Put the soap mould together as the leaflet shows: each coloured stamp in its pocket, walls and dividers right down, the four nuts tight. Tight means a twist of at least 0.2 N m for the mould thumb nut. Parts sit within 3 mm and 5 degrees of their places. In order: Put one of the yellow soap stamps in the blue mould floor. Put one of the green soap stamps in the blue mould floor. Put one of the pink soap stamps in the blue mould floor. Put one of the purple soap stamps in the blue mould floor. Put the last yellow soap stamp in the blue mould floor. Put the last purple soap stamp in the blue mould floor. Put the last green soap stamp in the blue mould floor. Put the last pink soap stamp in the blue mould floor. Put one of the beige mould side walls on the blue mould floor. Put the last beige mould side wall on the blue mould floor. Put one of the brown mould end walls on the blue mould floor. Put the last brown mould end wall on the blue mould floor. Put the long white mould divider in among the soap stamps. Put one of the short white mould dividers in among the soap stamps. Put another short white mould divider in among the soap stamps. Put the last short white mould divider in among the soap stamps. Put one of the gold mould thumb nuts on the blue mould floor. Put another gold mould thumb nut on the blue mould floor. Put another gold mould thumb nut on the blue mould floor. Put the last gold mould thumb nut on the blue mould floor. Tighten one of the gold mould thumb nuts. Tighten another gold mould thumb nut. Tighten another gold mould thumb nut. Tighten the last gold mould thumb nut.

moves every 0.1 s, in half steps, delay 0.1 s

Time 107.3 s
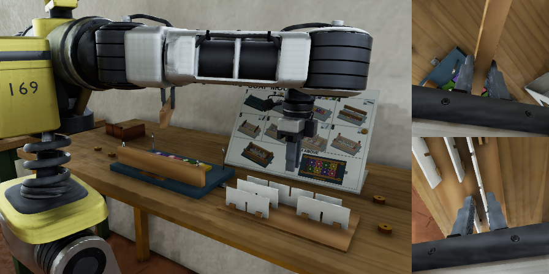C517 R554572422500600500558500582020e543506352 L470558530500600501600500506019e397499528

L545498401500432500500e553486494
L545500399500430500500e561486490
L545504401500432500500e564492487
L543512405500434500500e568500484
L540518415500440500500e566504482
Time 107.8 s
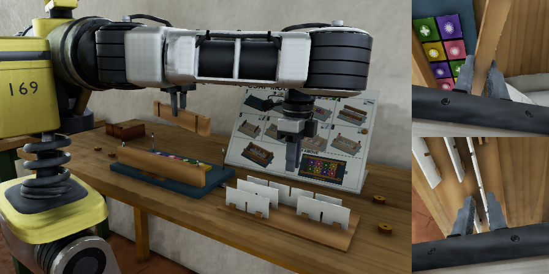C517 R554572422500600500558500582020e543506352 L482560501498600501574500568019e416496525

L529526438500458500500e548510486
L517530466500476500500e527508491
L505518487e510508497
L501504498501496498500e500500500
hold
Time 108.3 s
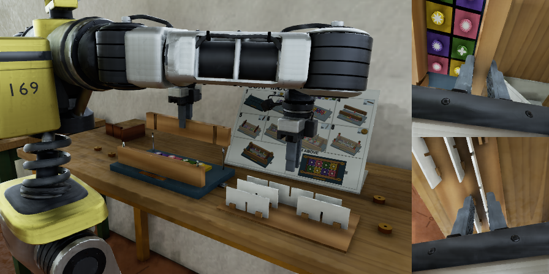C517 R554572422500600500558500582020e543506352 L486565492498600501557500582019e423498523

L500500500500500500500
L500500500
L500510500
L497520501499502502500
L497524501
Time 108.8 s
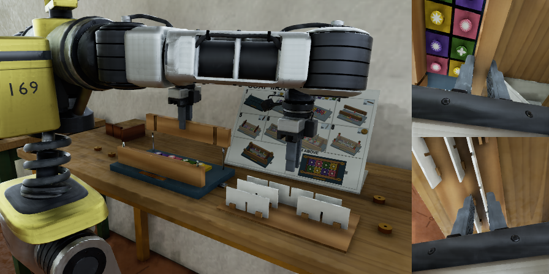C517 R554572422500600500558500582020e543506352 L486567492498600501557500582019e423499523

L500522500
hold
hold
hold
L499514502
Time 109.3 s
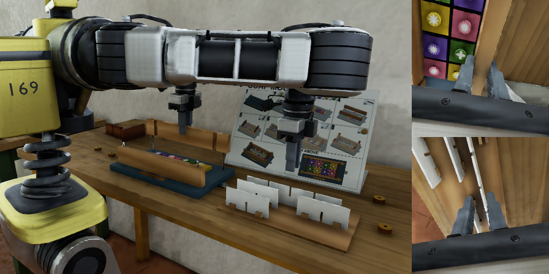C517 R554573422500600500558500582020e543506352 L486570492498600501558501582019e424501522

L499530502
L500542500
L499544502
L499544502
L499540502
